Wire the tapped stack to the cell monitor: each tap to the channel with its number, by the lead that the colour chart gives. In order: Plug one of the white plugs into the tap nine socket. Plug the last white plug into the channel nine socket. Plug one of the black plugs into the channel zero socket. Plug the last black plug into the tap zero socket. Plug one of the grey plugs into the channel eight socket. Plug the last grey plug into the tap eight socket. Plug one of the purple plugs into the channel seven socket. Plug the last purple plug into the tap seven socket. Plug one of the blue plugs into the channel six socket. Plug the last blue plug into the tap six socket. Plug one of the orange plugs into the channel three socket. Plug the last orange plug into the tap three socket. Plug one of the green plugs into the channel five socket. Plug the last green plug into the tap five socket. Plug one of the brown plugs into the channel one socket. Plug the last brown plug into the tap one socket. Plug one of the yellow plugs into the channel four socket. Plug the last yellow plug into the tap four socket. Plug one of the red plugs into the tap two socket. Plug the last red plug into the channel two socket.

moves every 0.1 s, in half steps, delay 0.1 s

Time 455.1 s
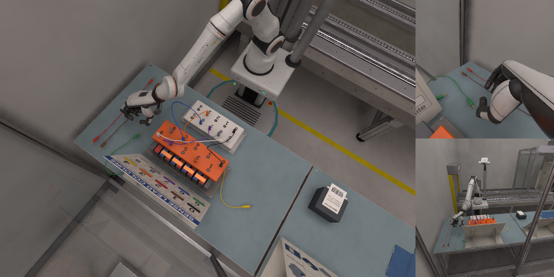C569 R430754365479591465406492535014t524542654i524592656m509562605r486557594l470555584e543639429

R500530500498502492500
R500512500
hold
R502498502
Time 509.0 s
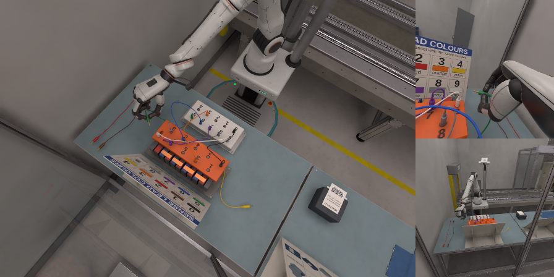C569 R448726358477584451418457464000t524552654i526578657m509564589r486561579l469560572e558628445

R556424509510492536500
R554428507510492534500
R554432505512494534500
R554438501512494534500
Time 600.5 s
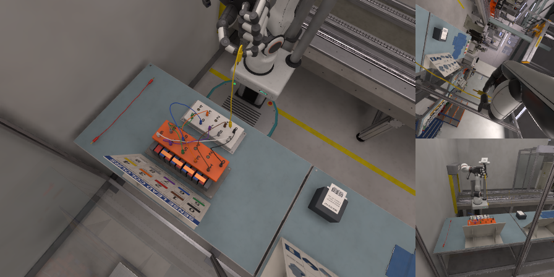C569 R526615353486522403599499485000t524552655i526578658m509564589r485561579l469560572e592623463

R391504561500504500500
R391510561500508500500
R391514559500512500500
R393518557500518500500
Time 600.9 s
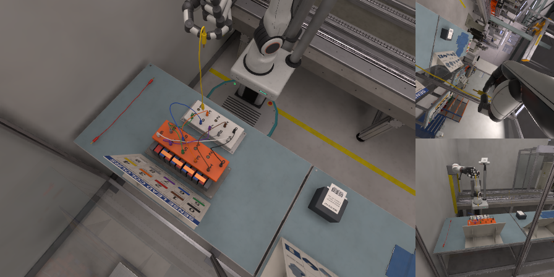C569 R503616367483522404598499482000t524552655i526578658m509564589r485561579l469560572e579622458

R393522555500522500500
R397528551500528500500
R397534547500536500500
R399542543500540500500
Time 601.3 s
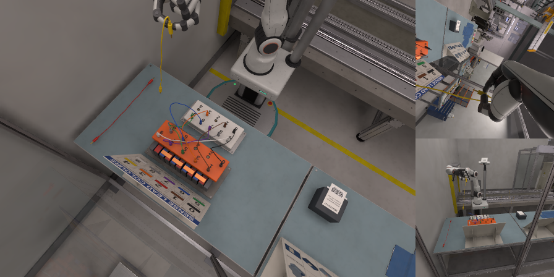C569 R479622379468522408594498466000t524552655i526578658m509564589r485561579l469560572e569624457

R403548541500544502500
R406556535500546502500
R412566531500548502500
R416580525502544502500
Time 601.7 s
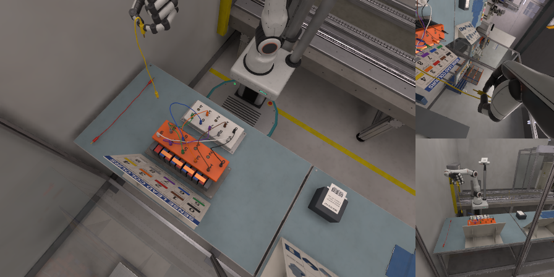C569 R457633387442522422580498440000t524552655i526578658m509564589r485561579l469560572e569624459

R426588521502538502500
R434600517502530500500
R446610513502520500500
R458616507
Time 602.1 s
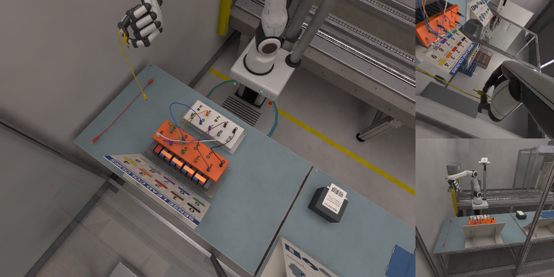C569 R440652392425522437564498423000t524552655i526578658m509564589r485561579l469560572e569624459

R470616506
R484604504
R498590502
R508578500
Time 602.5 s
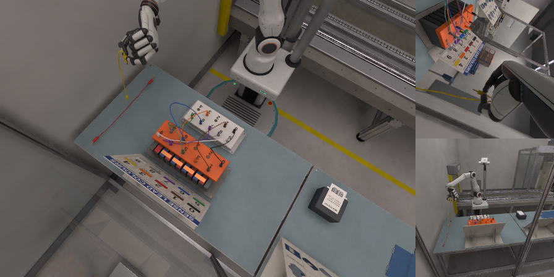C569 R434676394424522439562498422000t524552655i526578658m509564589r485561579l469560572e560626459

R512572500t505514492i503487492m500500499
R516568500t504511494i502490494
R522568498t503509496i501492496
R526564498
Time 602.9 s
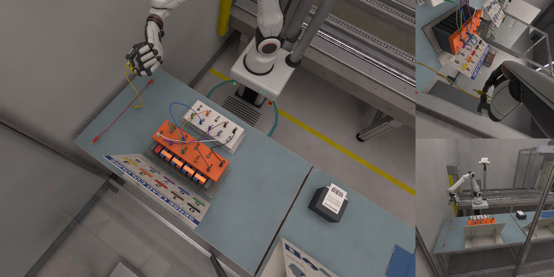C569 R436692394424522439562498421000t525551655i526578657m509564588r485561579l469560572e556627459

R530562498
R534562498m500500501
R536560496500500500500t503510495i502492495
R534554496t503509495
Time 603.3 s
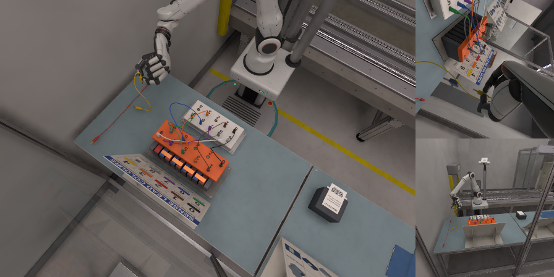C569 R443707393423522440562498421000t525551655i526578657m509564589r485561579l469560572e554628459

R530544498
R518524498i501493496
Rt502510495i501492496
hold
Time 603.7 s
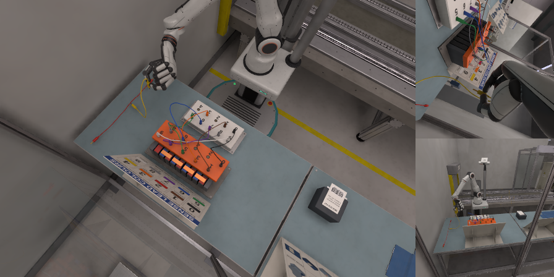C569 R447714392423522440562498421000t526551655i526578657m509564589r485561579l469560572e553628458

Ri501493496
hold
hold
hold
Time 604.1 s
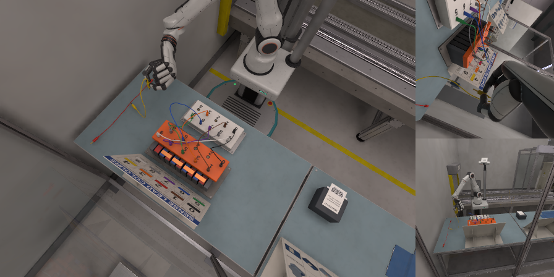C569 R447714392424522439562498421000t525551655i526578657m509564589r485561579l469560572e553628458

R504498500
hold
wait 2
R506504502
R512512504
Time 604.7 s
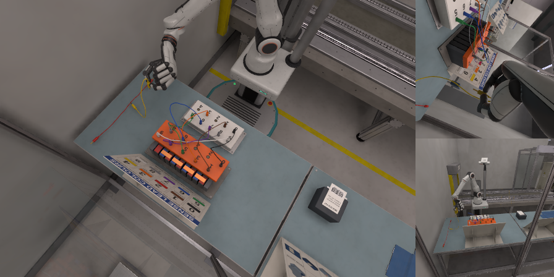C569 R447714392423522440562498421000t525551655i526578657m509564589r485561579l469560572e553628458

R524522508
R536532510
R548538515
R554540517
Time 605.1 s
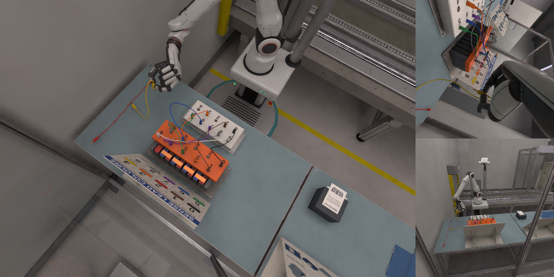C569 R455721395423522440562498421000t525551655i526578657m509564589r485561579l469560572e554628459

R558536515502494500500
R562532513504490500500t502511494i502491495
R562526511504484498500t502513493i502489494
R564522507506478498500t503515493i503488493
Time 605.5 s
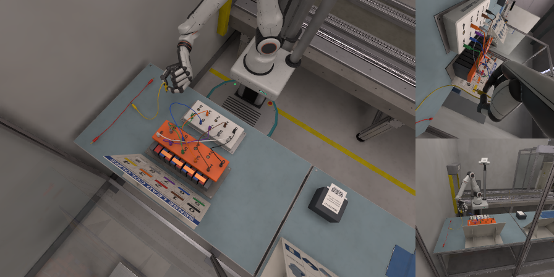C569 R468728397428523435567500426000t525551655i526578657m509564589r485561579l469560572e555627460

R564518503508472500500t503516492i503486492
R564514499508468500500t503518491i503484491
R562514495510462498500t503518490i502483490
R560512489510460498500
